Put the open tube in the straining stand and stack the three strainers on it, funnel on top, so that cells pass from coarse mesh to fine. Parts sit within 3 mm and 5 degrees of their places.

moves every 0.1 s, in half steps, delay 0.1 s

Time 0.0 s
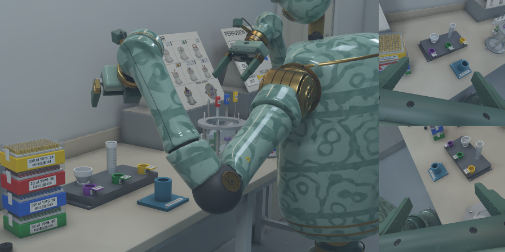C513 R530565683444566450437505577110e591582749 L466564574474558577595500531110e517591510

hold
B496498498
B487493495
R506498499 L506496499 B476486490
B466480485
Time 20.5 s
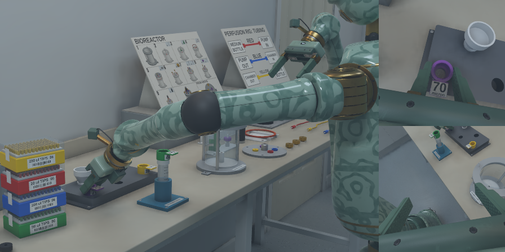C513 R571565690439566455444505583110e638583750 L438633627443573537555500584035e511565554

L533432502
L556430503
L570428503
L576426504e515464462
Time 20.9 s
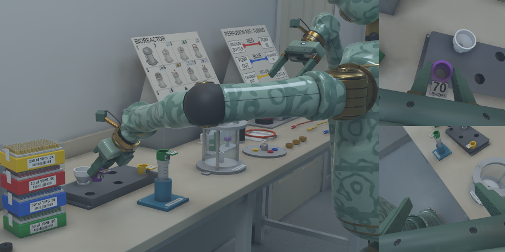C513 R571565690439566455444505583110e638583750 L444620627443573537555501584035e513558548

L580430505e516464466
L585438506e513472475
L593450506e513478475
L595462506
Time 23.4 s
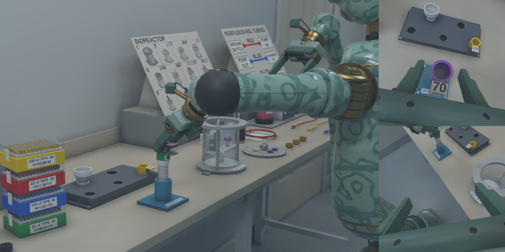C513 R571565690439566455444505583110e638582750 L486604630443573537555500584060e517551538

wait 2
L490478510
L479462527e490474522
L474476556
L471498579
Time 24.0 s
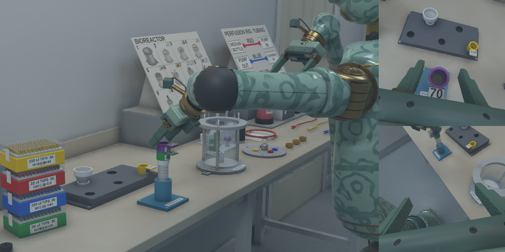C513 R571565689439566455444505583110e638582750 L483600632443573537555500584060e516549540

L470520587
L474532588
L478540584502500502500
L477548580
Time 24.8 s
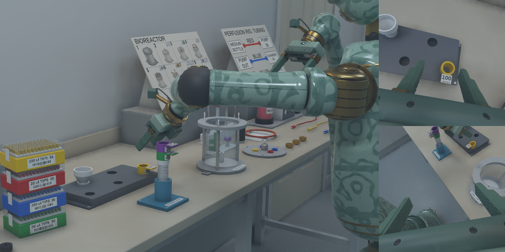C513 R571565690439566455444505583110e638582750 L471616668443573537555500584060e508556578

L493536528
L495522517
L497510507
L500502502
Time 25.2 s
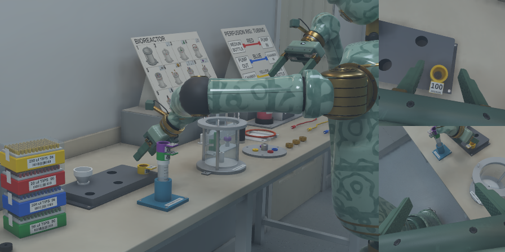C513 R571565690439566455444505583110e638582750 L469624675443573537555500584060e509562586

hold
hold
L500518498
L497534496
L498536498
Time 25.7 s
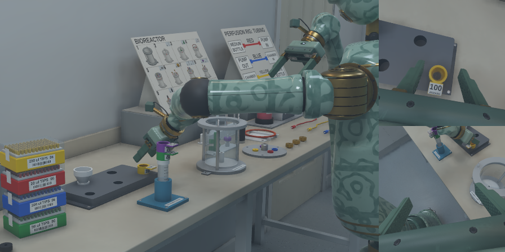C513 R571565690439566455444505583110e638582750 L469626675443573537555500584060e509563586

L500528498
L502518498
L500510498
hold
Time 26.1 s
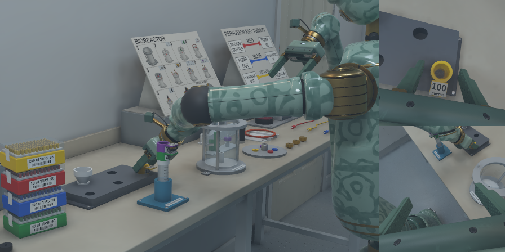C513 R571565690439566455444505583110e638582750 L469633675443573537555500584060e510568587

hold
L502498500500500500460
L502498500500500500460
L500498500500500500460
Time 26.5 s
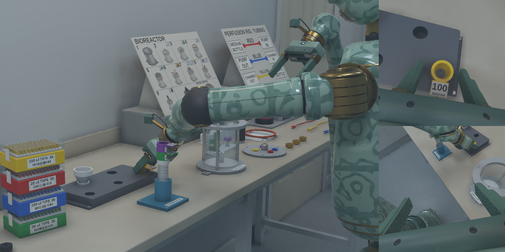C513 R571565690439566455444505583110e638582750 L469634675443573537555500584060e510568587

L500498500500500500465
hold
hold
L502474498
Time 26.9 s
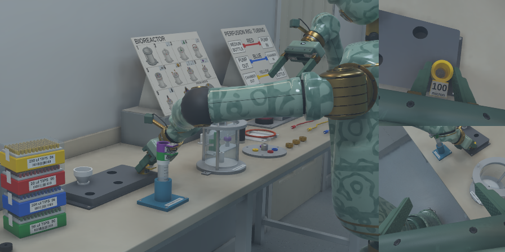C513 R571565690439566455444505583110e638582750 L469633675443573537555500584035e510568587

L503450493e494464489
L510436478
L515430460
L518428448
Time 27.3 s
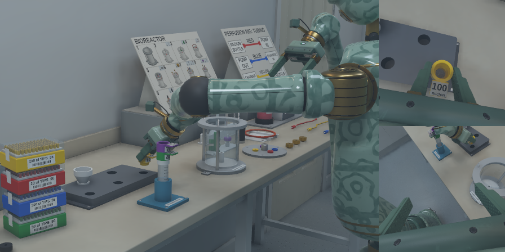C513 R571565690439565455444505583110e638583750 L470622672443573537555500584035e509562583

L522426443
L522424443
L521424441
L524430434e513454430
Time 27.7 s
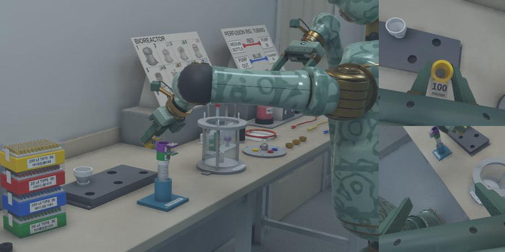C513 R571565690439565455444505583110e638583750 L475606659443573538555500584035e508552569

L527438428
L529454421
L531470417
L528486423
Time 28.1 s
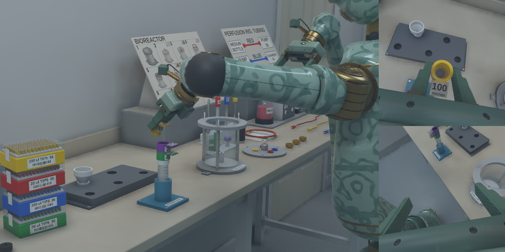C513 R571565690439565455444505583110e638582750 L481594643443573538555500584035e512545553

L524496434
L516502454
L511504471
L506502487
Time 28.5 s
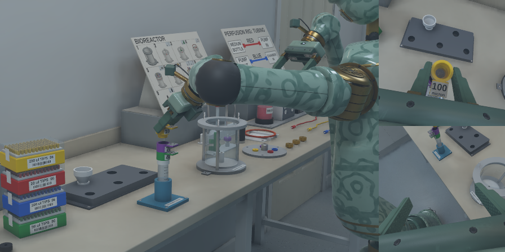C513 R571565689439565455444505583110e638582750 L485593631443573538555500584035e517546539

hold
hold
L500506498
L500512498
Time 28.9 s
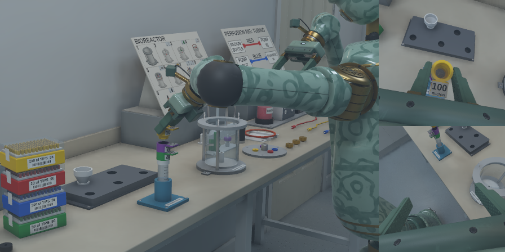C513 R571565690439566455444505583110e638582750 L486593630443573537555500584035e518546537

L500512500
L502512500
L502512500
L502510500
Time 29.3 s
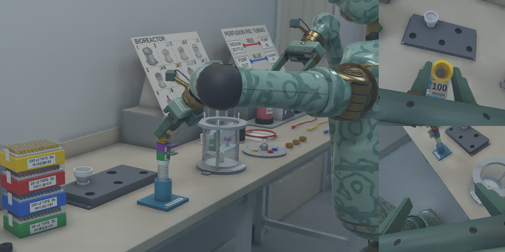C513 R571565690439566455444505583110e638582750 L486596629443573537555500584035e518548537

L500510500
L500508500
hold
L502502498500500500525
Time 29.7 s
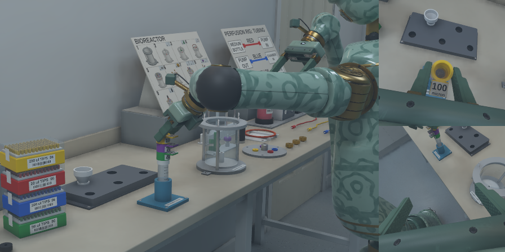C513 R571565690439566455444505583110e638582750 L486598630443573537555500584035e518549537

L502502498
hold
hold
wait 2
L487480509
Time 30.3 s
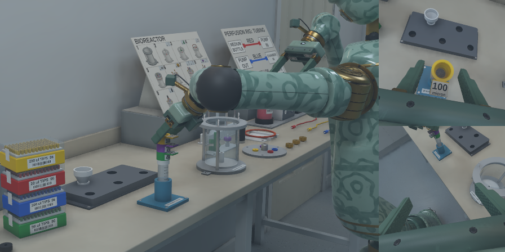C513 R571565690439566455444505583110e638582750 L486599629443573537555500584060e518549537

L469462516500500500505
L444474525e489482527
L422494529500500500505
L412510529
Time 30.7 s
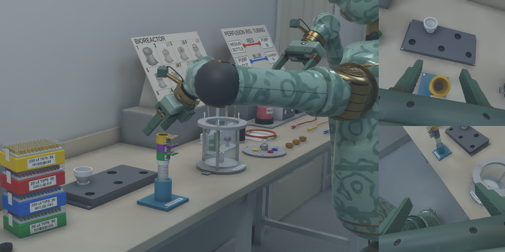C513 R571565690439566455444505583110e638582750 L478594633443573537555500584065e516546541

L410520530500500502504
L414528529
L416534529
L417542526e484520554
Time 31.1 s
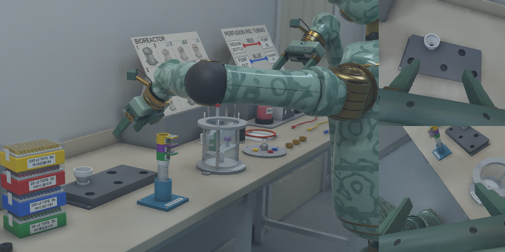C513 R571565690439566455444505583110e638582750 L459598639443574537555500584074e512549551

L419550526
L425554525
L433560521502500502503
L444558517
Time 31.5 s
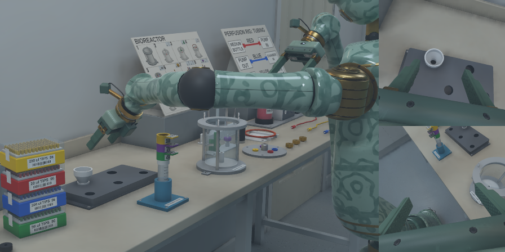C513 R571565690439566455444505583110e638582750 L441609645443574537555500584074e509554564

L456548513500500502500
L469534510
L483520505
L492508502
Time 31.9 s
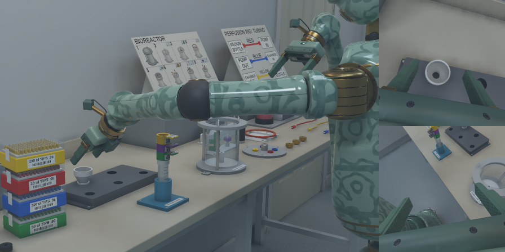C513 R571565690439566455444505583110e638582750 L431620649443573537555500584077e508562575

hold
hold
L500518498
L500538498
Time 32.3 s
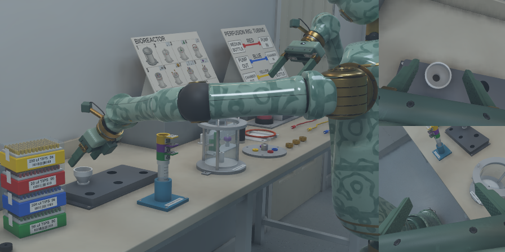C513 R571565690439566455444505583110e638582750 L429621649443573537555500584077e508563576

L500540498
L498530498
L500520498
L502510500
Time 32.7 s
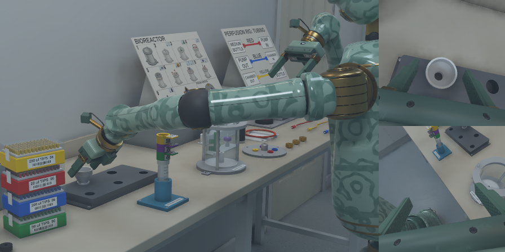C513 R571565690439566455444505583110e638582750 L429629649443573537555500584077e509568578

hold
hold
L500498500500500500460
L500498500500500500460
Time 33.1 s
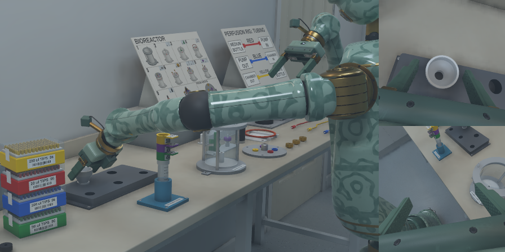C513 R571565690439566455444505583110e638582750 L429630649443573537555500584077e509569578

L502500500500500500460
L502500498500500500490
L500500498500500500490
L500500500500500500490
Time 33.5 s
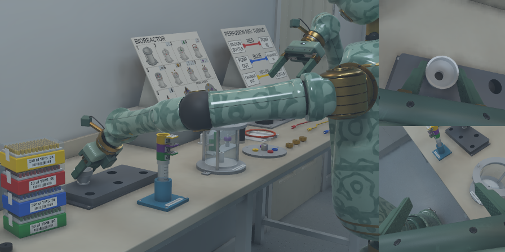C513 R571565690439566455444505583110e638582750 L429630649443573537555500584051e509569579

hold
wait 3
L502476500
L507450497
L527434491
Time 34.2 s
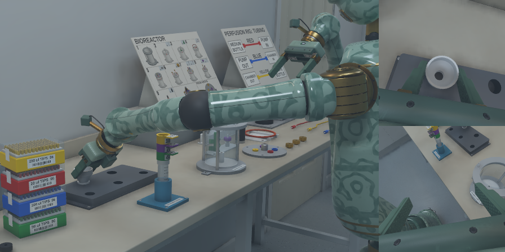C513 R571565690439566455444505583110e638582750 L429629649443573537555500584051e509568578

L546428483
L555428479e500446439
L561426480
L565426479
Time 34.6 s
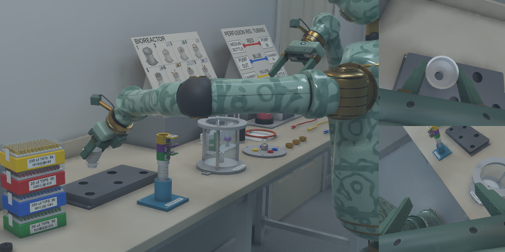C513 R571565690439566455444505583110e638583750 L438613646442572537555500584051e508557566

L565424477
L565426477
L569430476
L575438475
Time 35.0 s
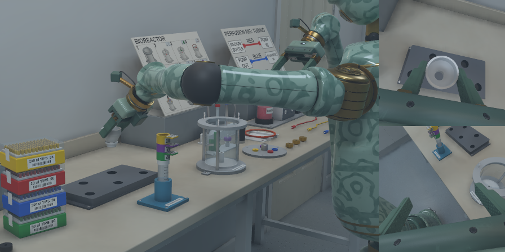C513 R571565690439565455444505583110e638583750 L452597641442573537555500584051e511548554

L580448472e520468457
L584462471
L588474471
L580488472
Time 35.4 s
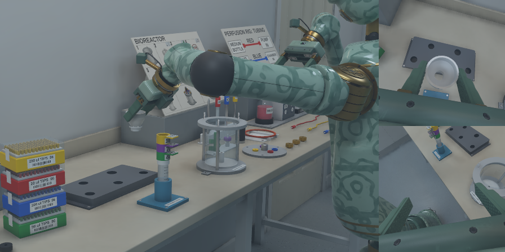C513 R571565690439565455444505583110e638582750 L469585635442572538555500584051e516542544

L565496477
L546498483
L529498490
L515500495
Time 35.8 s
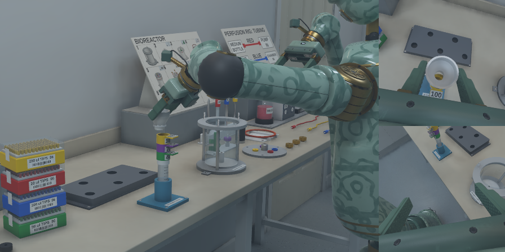C513 R571565690439566455444505583110e638582750 L483584630442573538555500584051e519542537

hold
hold
hold
L500506502
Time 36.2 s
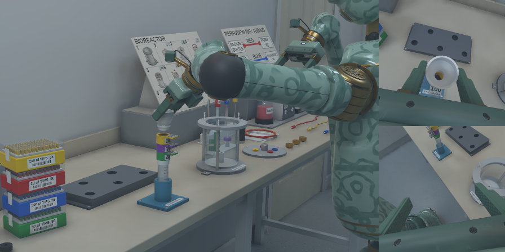C513 R571565690439566455444505583110e638582750 L485584630443573537555500584051e519542537

L500512502
L500512500
L502512498
L502512498
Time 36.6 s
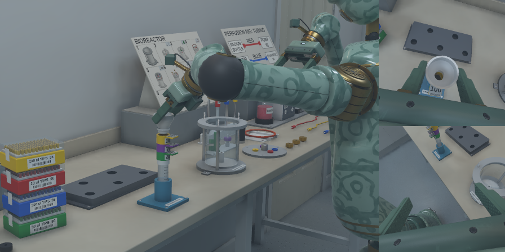C513 R571565690439566455444505583110e638582750 L485586630443573537555500584051e519543537

L502512500
L500510500
L500506500
L500504500
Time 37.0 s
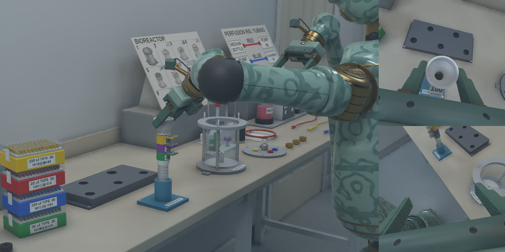C513 R571565690439566455444505583110e638582750 L485589630443573537555500584051e519544537

L502502500500500500525
hold
hold
hold
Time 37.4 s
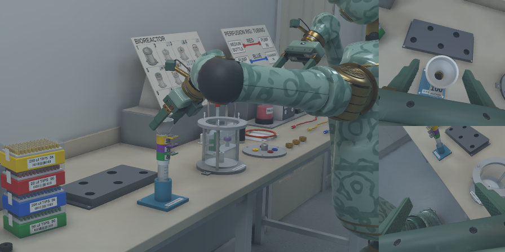C513 R571565690439566455444505583110e638582750 L485589630443573537555500584076e519545537

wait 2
L509474494
L522446486500500500510
L538438474
L549442468500500500506e523478473
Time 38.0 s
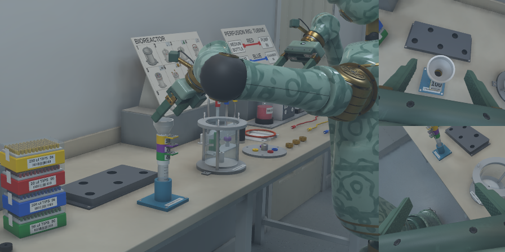C513 R571565690439566455444505583110e638582750 L488582628443573537555500584086e520543535

L543454471
L531470480
L516488489
hold
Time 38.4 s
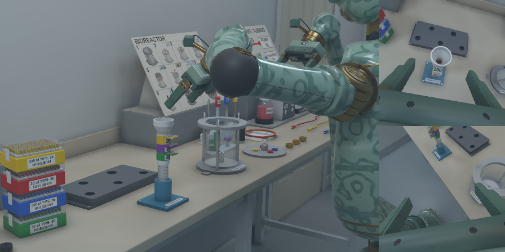C513 R571565690439566455444505583110e638582750 L497573622443573538555500584090e524540530

hold
hold
hold
L502498500
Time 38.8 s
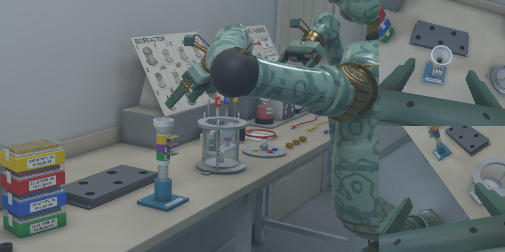C513 R571565690439566455444505583110e638582750 L497573622443573537555500584090e524540530

hold
hold
hold
hold
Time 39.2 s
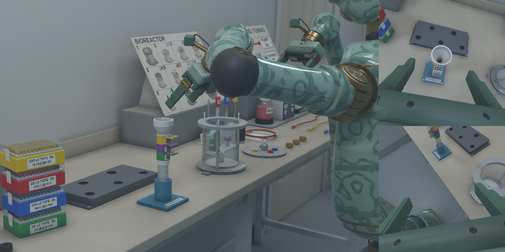C513 R571565690439566455444505583110e638582750 L497573622443573537555500584090e524540530

done
